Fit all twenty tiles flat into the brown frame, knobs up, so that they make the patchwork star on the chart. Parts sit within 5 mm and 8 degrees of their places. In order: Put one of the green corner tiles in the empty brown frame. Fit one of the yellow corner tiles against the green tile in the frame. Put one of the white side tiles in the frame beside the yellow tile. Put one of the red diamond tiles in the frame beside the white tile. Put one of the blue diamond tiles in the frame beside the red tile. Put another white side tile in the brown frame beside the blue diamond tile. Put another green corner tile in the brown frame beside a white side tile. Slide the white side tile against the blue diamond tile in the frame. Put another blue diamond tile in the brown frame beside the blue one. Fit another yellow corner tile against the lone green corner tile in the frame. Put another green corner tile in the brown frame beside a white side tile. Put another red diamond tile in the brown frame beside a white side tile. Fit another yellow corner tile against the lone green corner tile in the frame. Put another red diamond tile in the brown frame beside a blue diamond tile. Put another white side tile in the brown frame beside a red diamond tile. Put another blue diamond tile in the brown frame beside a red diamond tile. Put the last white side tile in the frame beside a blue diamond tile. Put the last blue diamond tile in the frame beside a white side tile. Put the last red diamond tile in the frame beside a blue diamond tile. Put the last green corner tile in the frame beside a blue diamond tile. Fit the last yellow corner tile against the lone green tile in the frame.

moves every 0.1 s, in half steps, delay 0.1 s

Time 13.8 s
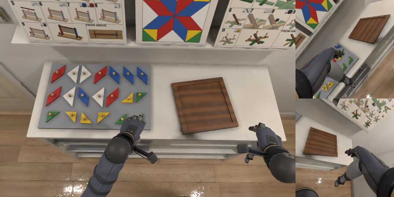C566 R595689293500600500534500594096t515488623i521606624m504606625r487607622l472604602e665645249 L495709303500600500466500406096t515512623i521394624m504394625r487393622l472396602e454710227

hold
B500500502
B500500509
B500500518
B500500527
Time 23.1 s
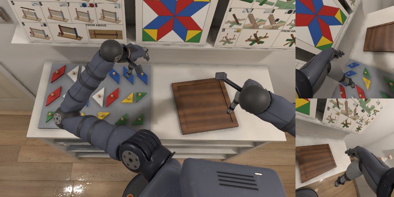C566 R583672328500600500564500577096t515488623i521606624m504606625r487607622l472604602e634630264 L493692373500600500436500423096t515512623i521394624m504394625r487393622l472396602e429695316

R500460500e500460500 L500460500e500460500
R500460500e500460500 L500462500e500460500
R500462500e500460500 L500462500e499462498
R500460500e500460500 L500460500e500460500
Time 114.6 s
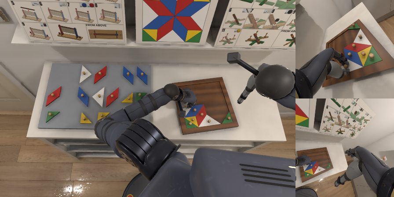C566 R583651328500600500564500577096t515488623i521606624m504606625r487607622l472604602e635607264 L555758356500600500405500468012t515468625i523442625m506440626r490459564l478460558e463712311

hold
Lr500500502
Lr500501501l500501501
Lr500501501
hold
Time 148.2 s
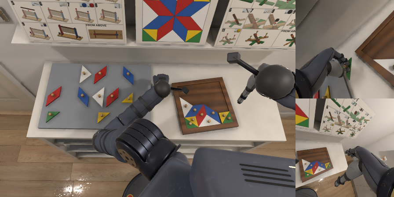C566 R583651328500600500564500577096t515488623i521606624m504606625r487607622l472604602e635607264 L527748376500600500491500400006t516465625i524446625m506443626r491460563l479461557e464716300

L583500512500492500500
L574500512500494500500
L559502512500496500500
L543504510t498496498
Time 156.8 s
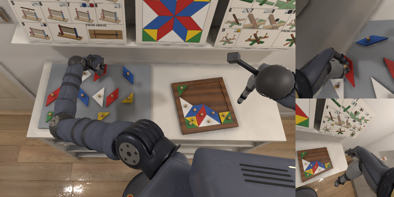C566 R583651328500600500564500577096t515488623i521606624m504606625r487607622l472604602e635607264 L442750402500600500456500410006t516465625i523445625m507443626r490459563l478461557e431685304

L579492478499526498500e495494497
L592498478499530498500
L599498477500532500500
L604500473500534500500
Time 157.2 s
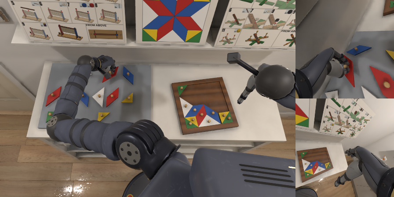C566 R583651328500600500564500577096t515488623i521606624m504606625r487607622l472604602e635607264 L458748397500600500440500420006t516465625i523445625m507443626r490459563l478461557e430684303

L603502468500534500500
L604502467499534498500
L605502468499534498500
L607502473500534500500
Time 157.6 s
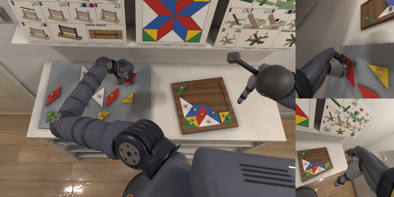C566 R583651328500600500564500577096t515488623i521606624m504606625r487607622l472604602e635607264 L481748391500600500421500438006t516465625i523445625m507443626r490459563l478461557e432685306

L608500477500534500500
L609500479500534497500
L609498476500534497500
L607498470499534498500
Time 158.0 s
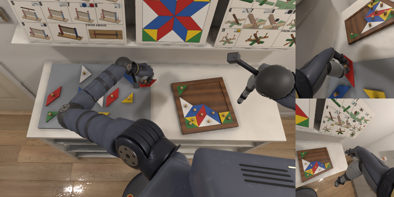C566 R583651328500600500564500577096t515488623i521606624m504606625r487607622l472604602e635607264 L506749385499600500408500461006t516465625i523445625m507443626r490459563l478461557e437687315

L604500467499534498500
L604500467502534499500
L605500468502534499500t499496499
L607500470499534498500
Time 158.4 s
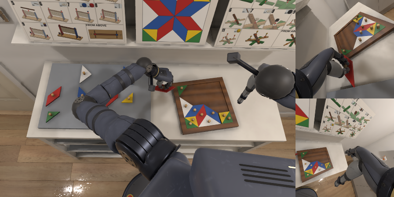C566 R583651328500600500564500577096t515488623i521606624m504606625r487607622l472604602e635607264 L529749378499600500401499487006t516465625i523445625m507443626r490459563l478461557e447692325

L607498470499532498500
L598496472500530500500
L587498474500528500500
L568502480500522497500
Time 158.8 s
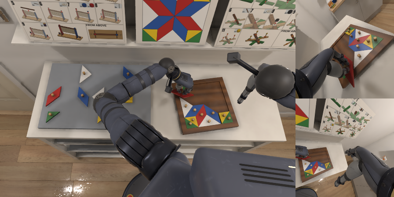C566 R584651328500600500564500577096t515488623i521606624m504606625r487607622l472604602e635607264 L552749372499600500401499512006t515465625i523446625m507443626r490459563l478461557e465699332

L551504485500516497500
L530508489500510500500
L514512495500506500500
L506518498
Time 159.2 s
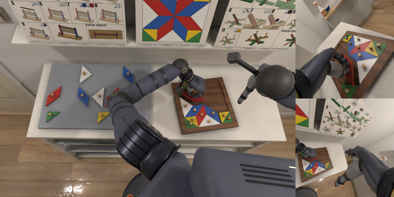C566 R584651328500600500564500577096t515488623i521606624m504606625r487607622l472604602e635607264 L564750368500600500403500526006t515465625i523446625m507443626r490459563l478461557e476702335

L503520497
L500518497
L499512498
L499506498
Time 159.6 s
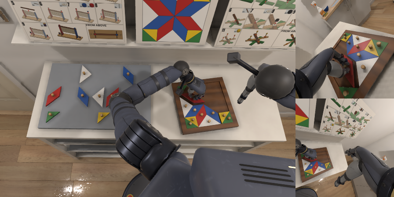C566 R583651328500600500564500577096t515488623i521606624m504606625r487607622l472604602e635607264 L565753368500600500404500527006t515465625i523446625m507443626r490459563l478461557e477703334

L500502500
hold
hold
hold
L502504499500496500500
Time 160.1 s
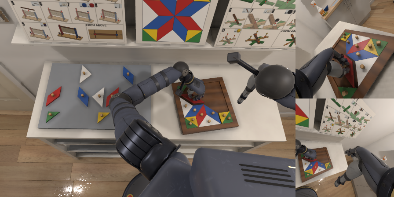C566 R583651328500600500564500577096t515488623i521606624m504606625r487607622l472604602e635607264 L565755368500600500404500526006t515465625i523446625m507443626r490459563l478461557e477704334

L502510499500494500500
L502512499500496500500
L499512498
L496508495
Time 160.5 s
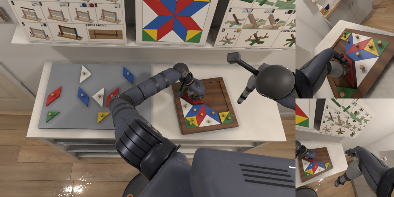C566 R583651328500600500564500577096t515488623i521606624m504606625r487607622l472604602e635607264 L565757367500600500403500524006t515465625i523446625m507443626r490459563l478461557e477704333

L493502492
L492500491
L495502491500502500500
hold
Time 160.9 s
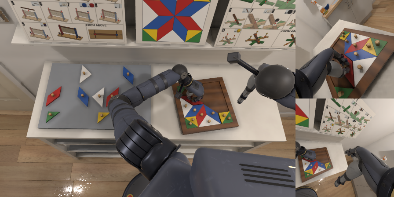C566 R584651328500600500564500577096t515488623i521606624m504606625r487607622l472604602e635607264 L564758366500600500403500524006t515465625i523446625m507443626r490459563l478461557e476705332

L500502500t500496499m500503499
Lt500499500i500501500m500501500
L503500500t500501500i500499500m500499500
Lt500502500i500498500m500498500
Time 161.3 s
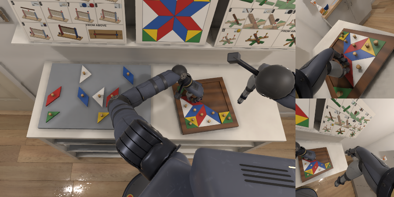C566 R584651328500600500564500577096t515488623i521606624m504606625r487607622l472604602e635607264 L564758366500600500403500524006t515466625i523446625m507443626r490459563l478461557e475705332

Lt500503500i500496500m500496500
Lt500504500i500495500m500495500
Lt500506499i500491500m500492499r500500502l500500501
Lt500503499i500493500m500495499l500500502
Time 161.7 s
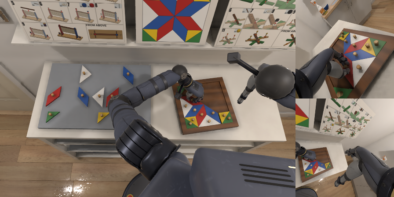C566 R583651328500600500564500577096t515488623i521606624m504606625r487607622l472604602e635607264 L564758366500600500403500524013t515469625i523442625m507439626r490459563l478461557e476705332

Lr500500502
Lr500500502
Ll501500501
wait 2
L499494498
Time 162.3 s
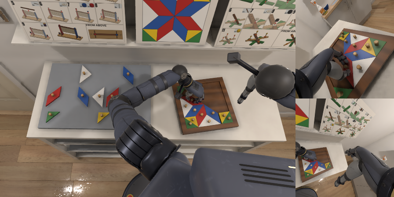C566 R583651328500600500564500577096t515488623i521606624m504606625r487607622l472604602e635607264 L564758366500600500403500524022t515472624i523435625m507435625r490459566l479461560e476705332

L499486498
L496478498500498500500r500501500
L492472499500496500500
L479472500500492500500
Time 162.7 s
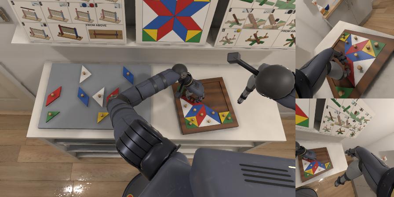C566 R584651328500600500564500577096t515488623i521606624m504606625r487607622l472604602e635607264 L563754365500600500403500523022t515472624i523435625m507435625r490460566l479461560e475704332

L462472499500486500500
L441474499500480500500
L422478502500474500500
L412488503500468500500
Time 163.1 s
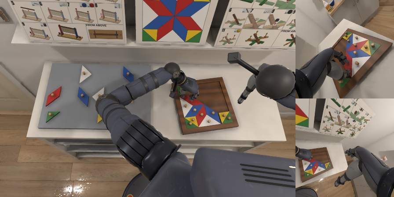C566 R584651328500600500564500577096t515488623i521606624m504606625r487607622l472604602e635607264 L555749366500600500401500514022t515472624i523435625m507435625r490460566l479461560e464700331

L408496501500466500500
L406500503500466500500e419460454
L406500503498466501500e427460450
L402500498498466501500e431458443
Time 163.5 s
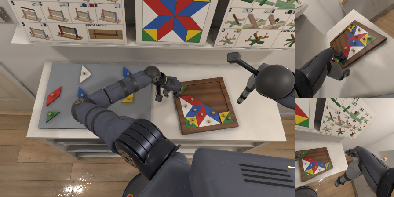C566 R583651328500600500564500577096t515488623i521606624m504606625r487607622l472604602e635607264 L532747366501600500401501485022t515472624i523435625m507435625r490460566l479461560e445691322

L398500496500466500500e436460434
L400500498500466500500e449474427
L404502500500466503500
L403504502500466503500
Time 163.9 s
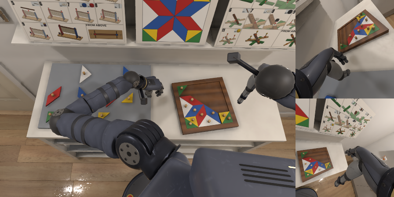C566 R583651328500600500564500577096t515488623i521606624m504606625r487607622l472604602e635607264 L510747366501600500409501459022t515472624i523435625m507435625r490460566l479461560e431683308

L405504504498466501500
L409508503498468501500
L416512499500472503500
L435514496501478502500e505516445
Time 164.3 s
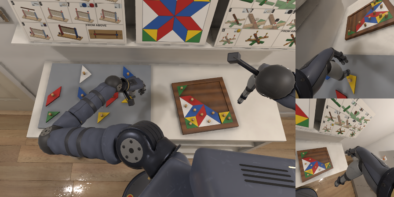C566 R583651328500600500564500577096t515488623i521606624m504606625r487607622l472604602e635607264 L490748367500600500422500438022t515472624i523435625m507435625r490460566l479461560e426682292

L456514496500484500500e514530453
L476512497498490501500e513524472
L489510499
L496508498500498500500
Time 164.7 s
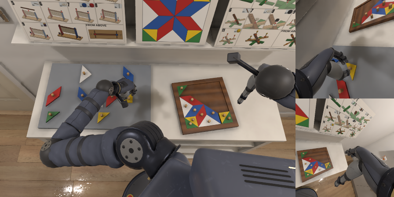C566 R583651328500600500564500577096t515488623i521606624m504606625r487607622l472604602e635607264 L481751366500600500429500430022t515472624i523435625m507435625r490460566l479461560e428686282

L500504500
hold
L500500500
hold
L502500499
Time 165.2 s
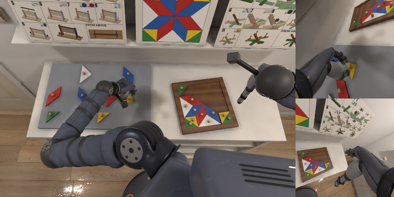C566 R583651328500600500564500577096t515488623i521606624m504606625r487607622l472604602e635607264 L481752366500600500429500429022t515472624i523435625m507435625r490460566l479461560e428687281

hold
hold
L500514497
L503526495t500497500i500504500m500504500
L502528496t500496500m500505500
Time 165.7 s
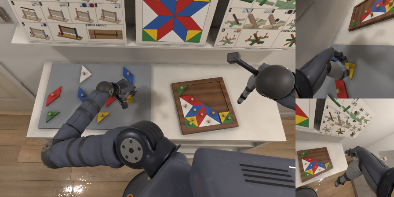C566 R583651328500600500564500577096t515488623i521606624m504606625r487607622l472604602e635607264 L481754366500600500429500429022t515472624i523435625m507435625r490460566l479461560e428687281

L499522498i500505500m500505500
L500512500t500497501i500505500m500505500
Lt500497501i500505500m500505500
Lt500496500i500505500m500505500
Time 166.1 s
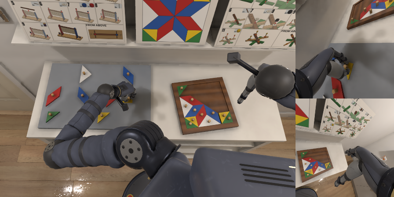C566 R583651328500600500564500577096t515488623i521606624m504606625r487607622l472604602e635607264 L481758366500600500429500429012t515468624i524441625m507441626r490460566l479461560e430689281

Lt500494500i500505500m500506500
Lt499499500i500505500m500501500
Lt500497499i500501500m499502499
L499498498t500495498i500500499m499503498r500499498l500500499
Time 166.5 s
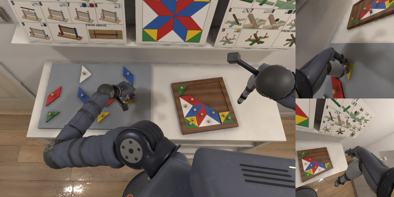C566 R583651328500600500564500577096t515488623i521606624m504606625r487607622l472604602e635607264 L481757366500600500429500429007t515467625i524446626m507444626r490460566l479461560e430689281

L502490499l500500498
L503480497t500496499r500500497
L504470499r500500498l500500498
L510466502
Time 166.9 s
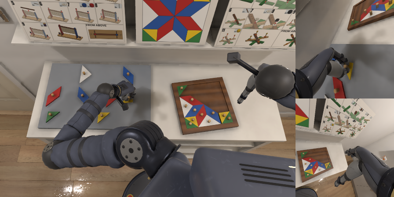C566 R583651328500600500564500577096t515488623i521606624m504606625r487607622l472604602e635607264 L481755365500600500429500429006t516465625i524446625m506444626r490460564l479461558e429688281

L524470503500498500500
L538478504
L559486507500498500500
L579494511500496500500
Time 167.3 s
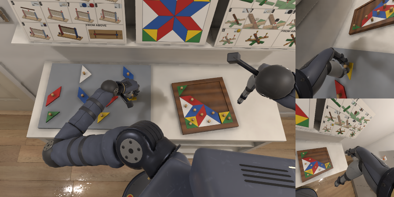C566 R583651328500600500564500577096t515488623i521606624m504606625r487607622l472604602e635607264 L488749366500600500430500428006t516465625i524446625m506444626r490460563l478461557e429688282

L591496516500494500500
L601496518500494500500
L605498519500494500500
L607498518500494500500
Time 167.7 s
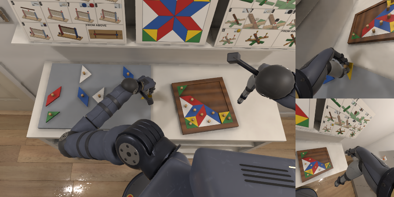C566 R583651328500600500564500577096t515488623i521606624m504606625r487607622l472604602e635607264 L509748370500600500433500426006t516465625i524446625m506444626r490460563l478461557e437697292

L605498517500494500500
L607496515500494500500e585554542
L607498515502494499500
L604500518502494499500
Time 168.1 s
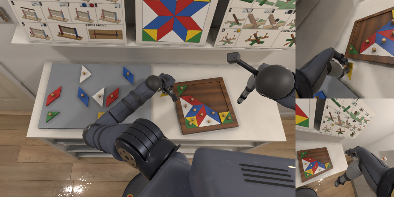C566 R583651328500600500564500577096t515488623i521606624m504606625r487607622l472604602e635607264 L532748373500600499437499422006t516465625i524446625m506444626r490460563l478461557e454709303

L595500517500494500500t498497499
L584500514500494500500
L569504509
L554506503502498499500
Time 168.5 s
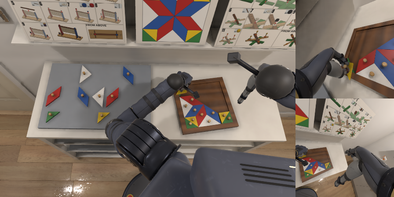C566 R584651328500600500564500577096t515488623i521606624m504606625r487607622l472604602e635607264 L553748377500600500440499420006t515466625i524446625m506444626r490460563l478461557e473716311

L533510501
L516512500
L506518500
L501520502
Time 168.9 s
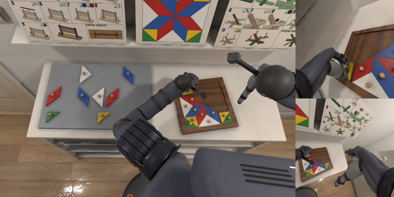C566 R584651328500600500564500577096t515488623i521606624m504606625r487607622l472604602e635607264 L559751377500600500441500419006t515466625i524446625m506444626r490460563l478461557e481718312

L499518498
L499514498500498500500
L500508500
hold
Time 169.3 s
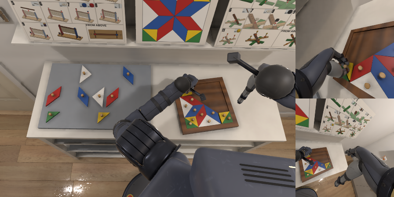C566 R583651328500600500564500577096t515488623i521606624m504606625r487607622l472604602e635607264 L559754377500600500442500419006t515466625i524446625m506444626r490460563l478461557e481719311

L500502500
hold
hold
hold
L496502501500510500500
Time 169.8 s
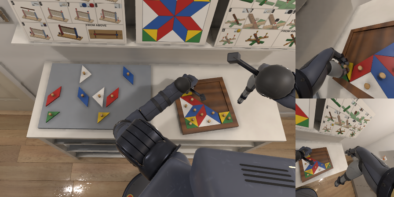C566 R583651328500600500564500577096t515488623i521606624m504606625r487607622l472604602e635607264 L559755377500600500442500419006t515466625i524446625m506444626r490460563l478461557e481719310

L493504504500518500500
L494506502500512500500
L497508500
L499508498
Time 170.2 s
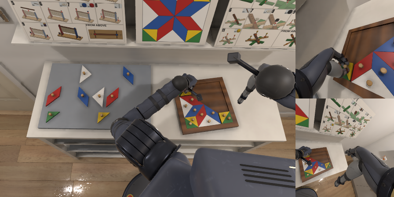C566 R583651328500600500564500577096t515488623i521606624m504606625r487607622l472604602e635607264 L558756378500600500435500424006t515466625i524446625m506444626r490460563l478461557e479717312

L500508497
L497506500
L495504504
L493502504
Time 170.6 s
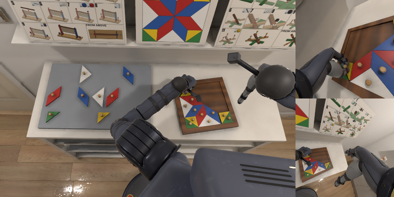C566 R584651328500600500564500577096t515488623i521606624m504606625r487607622l472604602e635607264 L558757378500600500435500424006t515466625i524446625m506444626r490460563l478461557e478718312

L491500502
hold
L497502500m500502499
L500502500t500499500m500501500
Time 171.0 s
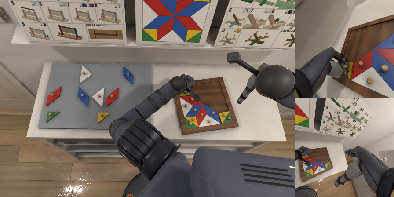C566 R583651328500600500564500577096t515488623i521606624m504606625r487607622l472604602e635607264 L557758378500600500435500424006t515465624i524445625m506444626r490460563l478461557e477717312

L501502502t500501500i500499500m500499500
Lt500503500i500498500m500498500
Lt500504500i500496500m500496500
Lt500505500i500495500m500495500
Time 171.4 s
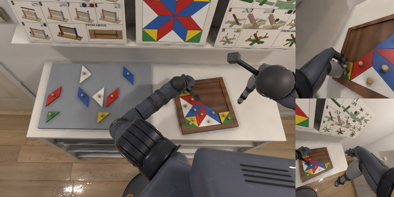C566 R583651328500600500564500577096t515488623i521606624m504606625r487607622l472604602e635607264 L557758378500600500435500424008t515467625i524444625m506443626r490460563l478461557e478717312

Lt500505500i500492500m500492500r500500502l500500501
Lt500502499m500494499l500500502
Lm500497499r500500502
L500498500r500500502
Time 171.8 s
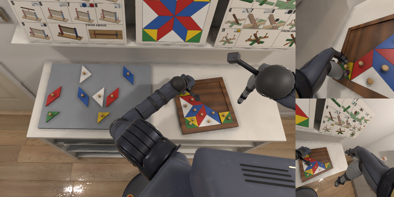C566 R583651328500600500564500577096t515488623i521606624m504606625r487607622l472604602e635607264 L557758379500600500435500424021t515472624i524437625m506435626r490460564l478461558e478717312

L500494500l501500501
L500486500
L497476500
L490470498
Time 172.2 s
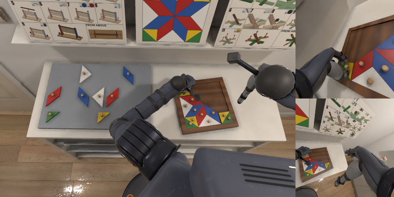C566 R583651328500600500564500577096t515488623i521606624m504606625r487607622l472604602e635607264 L557757379500600500435500424022t515472624i524435625m506435625r490460566l479461559e477717312

L473470497500498500500
L454474496500496500500
L434478497500494500500
L418484492500492500500
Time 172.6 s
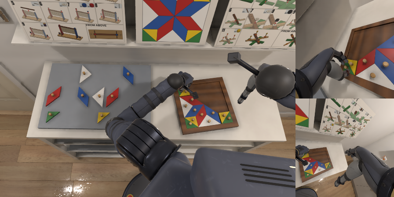C566 R584651328500600500564500577096t515488623i521606624m504606625r487607622l472604602e635607264 L551750378500600501436500423022t515472624i524435625m506435625r490460566l479461559e472715312

L407490491500492500500
L401496491498492501500
L397500492498490501500
L393502493500490500500
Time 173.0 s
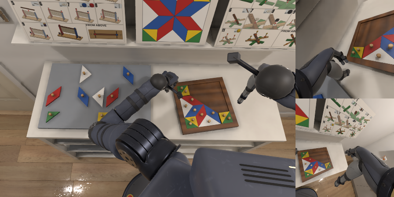C566 R583651328500600500564500577096t515488623i521606624m504606625r487607622l472604602e635607264 L531748377500600500441500419022t515472624i524435625m506435625r490460566l479461559e456710305

L393502496500490500500e439466449
L394500498500492500500e448466453
L394500495500492500500e452464452
L393502493498490501500
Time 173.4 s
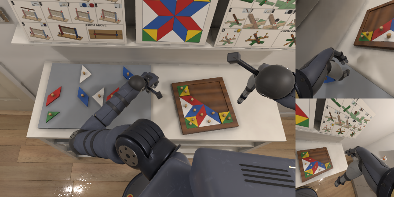C566 R583651328500600500564500577096t515488623i521606624m504606625r487607622l472604602e635607264 L507748376500600500447501415022t515472624i524435625m506435625r490460566l479461559e442703294

L394504492498490501500
L398500494500490500500
L397496498500490500500
L394494498498490501500
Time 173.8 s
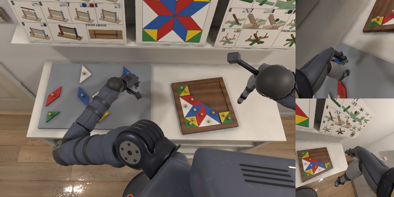C566 R583651328500600500564500577096t515488623i521606624m504606625r487607622l472604602e635607264 L483748374501600500454500411022t515472624i524435625m506435625r490460566l479461559e433694283

L393498496500490503500
L394502495501492502500e494488466
L393504493500492500500e505504469
L391504495500490500500e511514477
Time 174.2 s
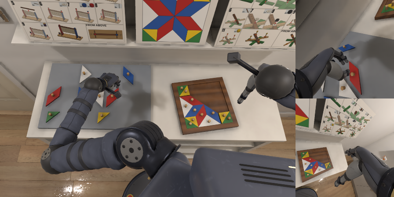C566 R583651328500600500564500577096t515488623i521606624m504606625r487607622l472604602e635607264 L459748374500600500460500408022t515472624i524435625m506435625r490460566l479461559e429688276

L394502495500490500500e512514484
L396500493498490501500e503504492
L394502492498490501500e494492500
L393502490500490500500
